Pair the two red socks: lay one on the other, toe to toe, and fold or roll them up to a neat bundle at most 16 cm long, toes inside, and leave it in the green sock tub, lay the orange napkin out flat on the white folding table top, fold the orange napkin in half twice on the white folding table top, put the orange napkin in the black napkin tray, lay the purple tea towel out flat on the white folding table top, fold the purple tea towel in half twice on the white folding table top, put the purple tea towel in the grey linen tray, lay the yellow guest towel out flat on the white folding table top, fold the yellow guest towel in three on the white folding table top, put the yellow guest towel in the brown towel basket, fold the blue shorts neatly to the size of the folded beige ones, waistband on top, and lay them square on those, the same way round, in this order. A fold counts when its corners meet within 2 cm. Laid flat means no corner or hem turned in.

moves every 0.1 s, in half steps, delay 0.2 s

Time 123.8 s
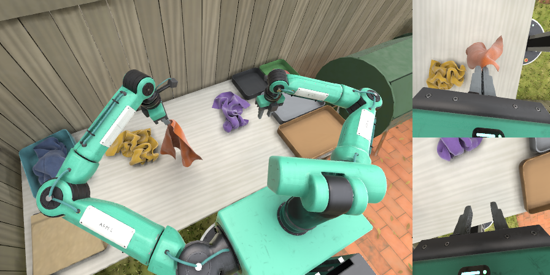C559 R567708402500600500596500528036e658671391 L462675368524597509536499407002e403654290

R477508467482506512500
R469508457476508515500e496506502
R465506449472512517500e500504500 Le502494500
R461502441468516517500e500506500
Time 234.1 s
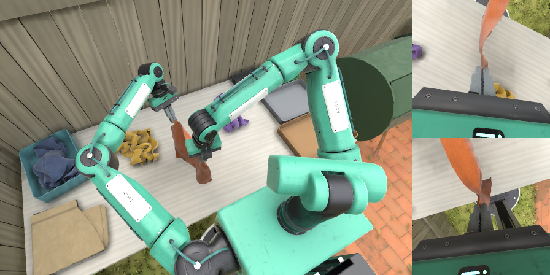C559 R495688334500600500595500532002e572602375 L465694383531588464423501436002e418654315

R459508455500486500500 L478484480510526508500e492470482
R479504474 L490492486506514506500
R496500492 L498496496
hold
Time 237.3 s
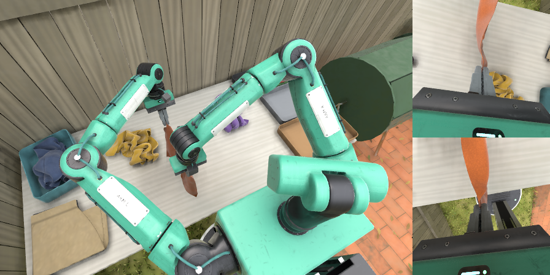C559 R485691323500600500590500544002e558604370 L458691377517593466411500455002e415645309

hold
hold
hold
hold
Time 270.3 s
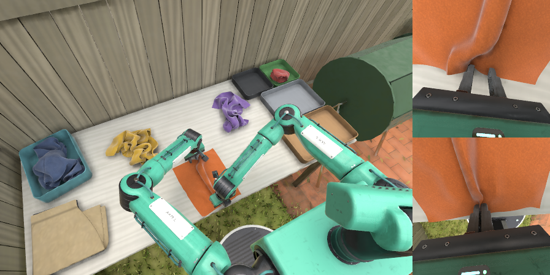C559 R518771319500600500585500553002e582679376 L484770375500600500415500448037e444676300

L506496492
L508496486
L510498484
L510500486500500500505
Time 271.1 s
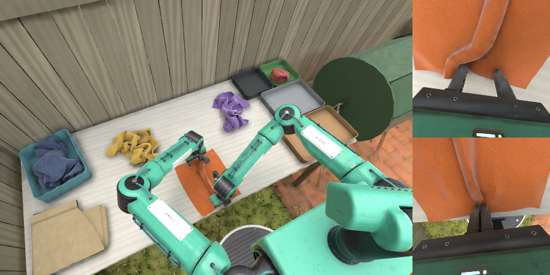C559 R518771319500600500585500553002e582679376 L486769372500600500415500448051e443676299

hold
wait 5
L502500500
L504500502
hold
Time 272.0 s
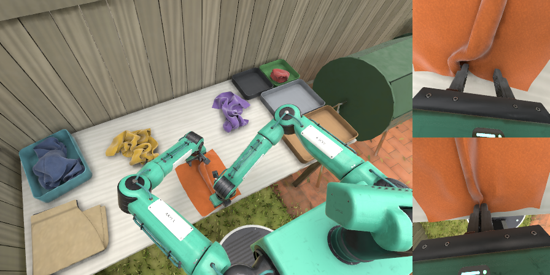C559 R518771319500600500585500553002e582679376 L486771372500600500415500448048e443677299

hold
hold
L502476500
L500452502
L498440504e496466500
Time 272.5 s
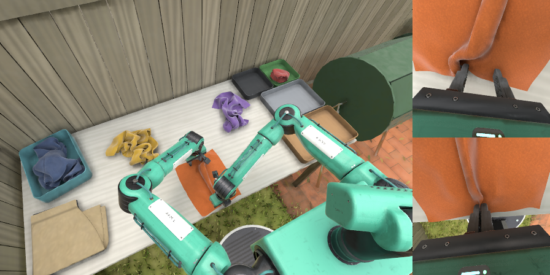C559 R518771319500600500585500553002e582679376 L486771373500600500415500448048e444677299

L504444506500500500481
L536464521
L569488536500500500470
L587498546
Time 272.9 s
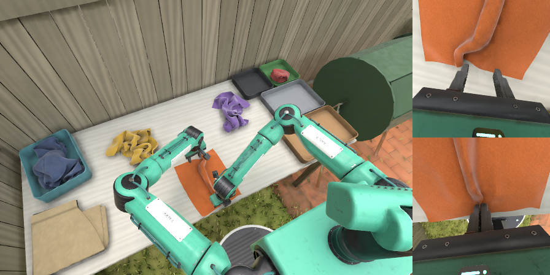C559 R518771319500600500585500553002e582679376 L486760374500600500415500447040e442671299

L581500544e561508559
L559512529
L536528515
R502502498 L524538509
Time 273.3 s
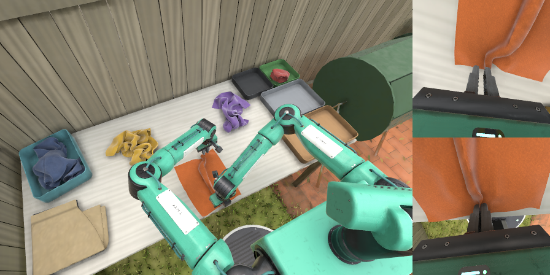C559 R518771319500600500585500553002e582679376 L501759382500600500415500447010e453672309

L522538510500500500503
L516530506
L506520500500500500495
L500516498
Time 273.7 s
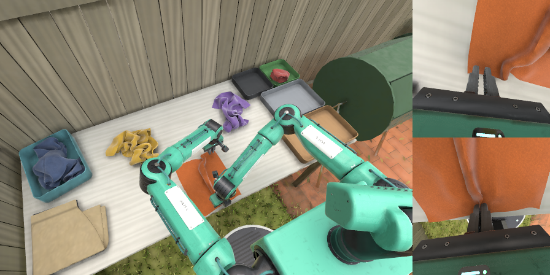C559 R519771319500600500585500553002e582679376 L508766385500600500415500447013e459677314

R502502498500500500514 L502516498
R502502498500500500507 L508508502
R502502500500500500510 L512500506
L514500506
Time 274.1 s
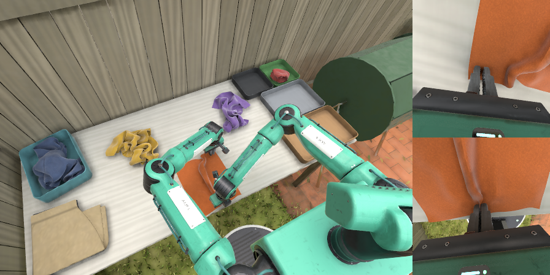C559 R519771319500600500585500553006e582679376 L509770386500600499415500447006e460680315

R502502500500500500507 L514502506
L516502508
R502502498500500500508 L516502508
L516502506e518500512
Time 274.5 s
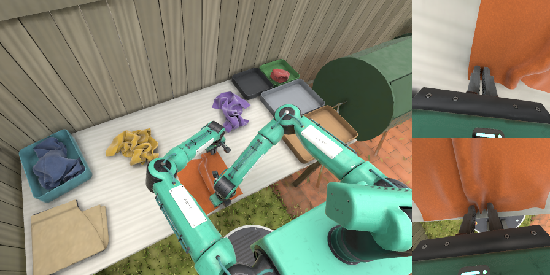C559 R519771319500600500585500553022e582679376 L511771387500600500415500447006e462680316

R502502500500500500508 L516502506
L516502506
R502502500500502500508 L514502506
L516502506
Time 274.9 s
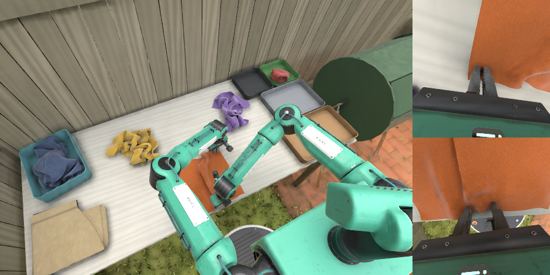C559 R519771319500600500585500553038e582679376 L514771389500600500415500447006e465680318

R502502498500500500507 L516502506
L516502506
R502502498500500500508 L516502504
L516502504
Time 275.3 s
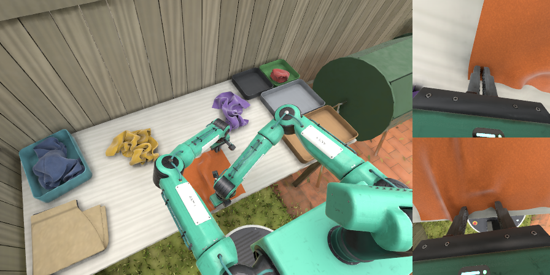C559 R519771319500600500585500552052e582680376 L517771391500600500415500447006e468681320

R502502500500500500508 L516502506
L516502506
R502500500 L514498506500500500507
R502494500 L508486502
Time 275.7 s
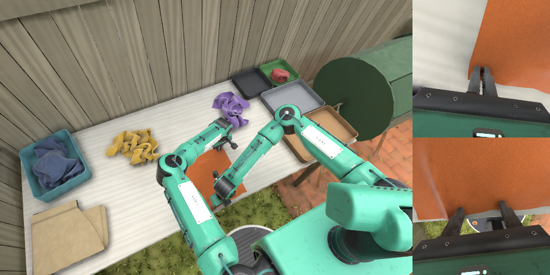C559 R519771319500600500585500553068e582680376 L519771392500600500415500447006e470681321

R500486500 L502472500500500500507
R498480500 L498462498
R500480500 L494460494502500500512
R500476500 L470466483e470474485
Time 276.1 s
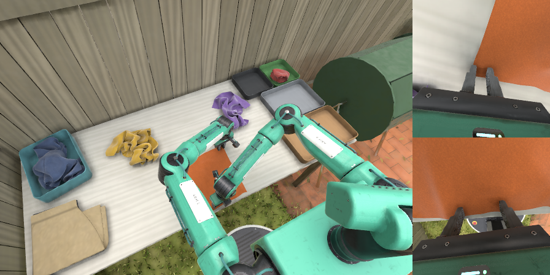C559 R519769320500600500585500553068e582679376 L521768394500600499415500447020e471680322

R500470502 L445474469500500500512
R498466502 L431478460
R498466502 L429480458500500500512
R498466502 L431476460e445480459
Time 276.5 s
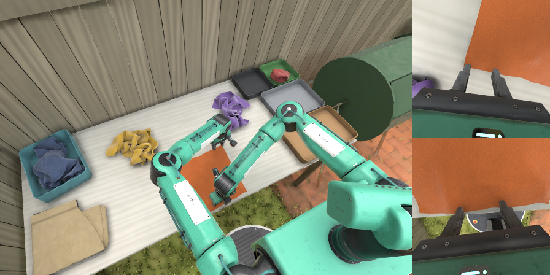C559 R518764320500600500585500553068e583675377 L515761390500600500415500447044e464675318

R500468504e504478504 L435474463498500500512e451478461
R502466502 L433472463e453482457
R502468502 L437476465e457486457
R500482500 L460484477
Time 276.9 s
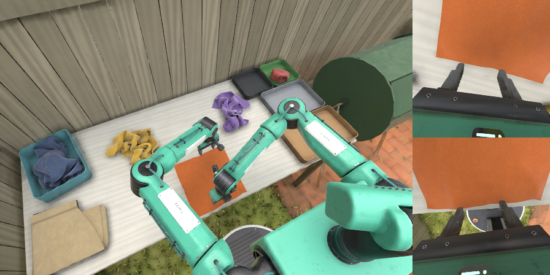C559 R518758321500600500585500552068e584671378 L500757382500600500415500447068e451670309

R502494500
L502498498
hold
R502500498
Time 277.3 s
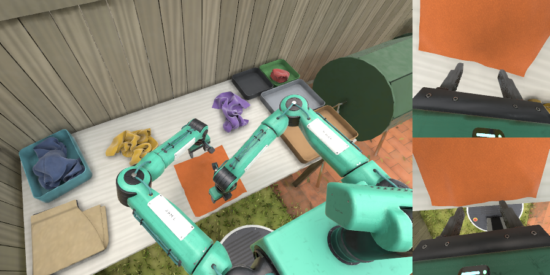C559 R517753321500600500585500553068e584668378 L490753377500600500415500447068e445668302

hold
R502500498
L502498500
hold
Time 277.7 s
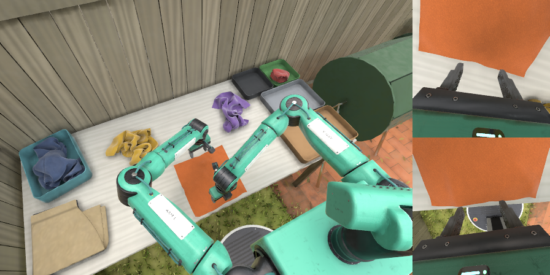C559 R517753321500600500585500553068e584668378 L491753377500600500415500447068e445668302

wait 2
R504528500500508500503 L508526498500508500500
R506556502500514500503 L514554498500514500503
R506568504500516500495 L518566496500518500500
R506562506500516502500 L516560496502516500495
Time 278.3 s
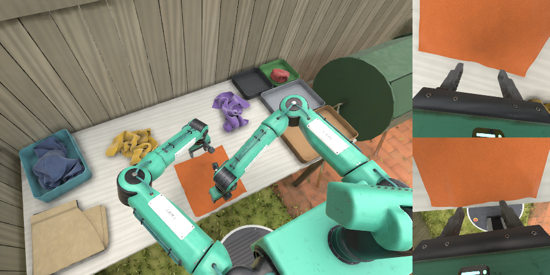C559 R518756321500600500586500551071e584670378 L491755377500600500414500449068e445669302

R504548502500512500500 L510546496502510502500e514524510
R502528498500504500500 L504528498
R500512498 L502512500
R502504498 L502506500
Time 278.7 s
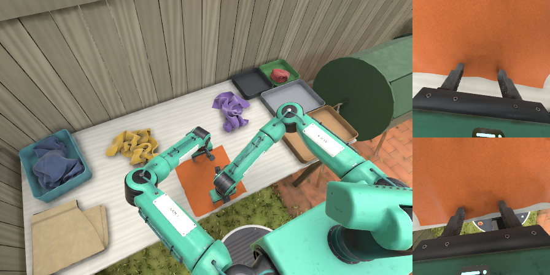C559 R518769322500600500591500541066e584679377 L494769377500600500409500459066e448676304

R502502498 L502502500
hold
hold
R502502500500500500492 L500500498500500500492
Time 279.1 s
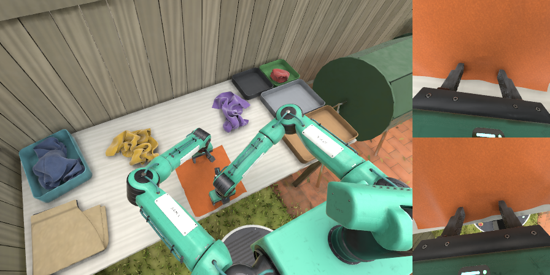C559 R518771322500600500591500541066e584680377 L494771377500600500409500459066e449677305

hold
hold
L502500500
R500504500500500500492 L502500500500500500493
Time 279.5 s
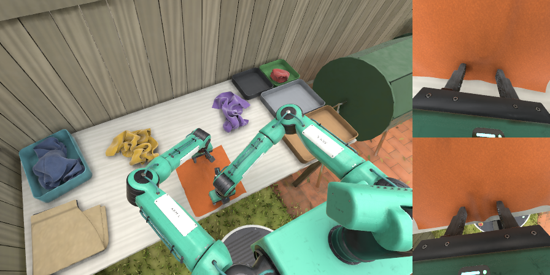C559 R518771322500600500591500541058e584680377 L494771377500600500409500459058e449678305

hold
L500502498
hold
R502504498500500500493 L500500498498500500492
hold
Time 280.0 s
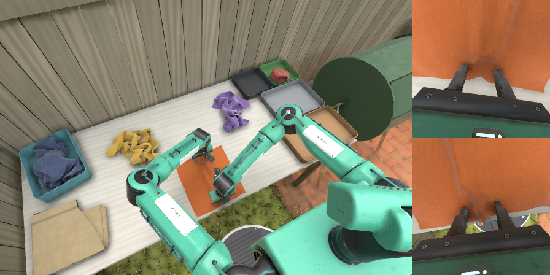C559 R518771322500600500591500541050e584680377 L494771377500600500409500459051e449678305

L502502498500500500500
hold
R502504500500500500492 L502502498500500500493
hold
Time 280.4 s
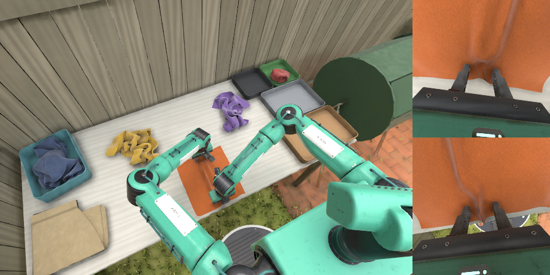C559 R518771322500600500591500541044e584680377 L494771377500600500409500459043e449678305

hold
L500502498
R502502500502500500493 L500502498500500500492
hold
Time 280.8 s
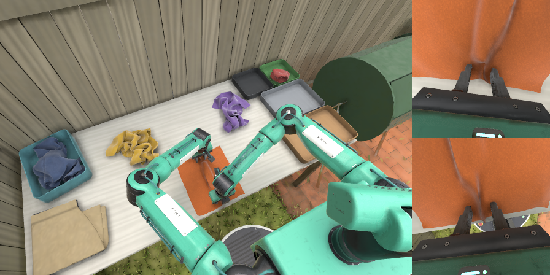C559 R518771322500600500591500541036e584680377 L494771377500600500409500459036e449678305

hold
L502502498
R502504500500500500492 L502502498500500500492
hold
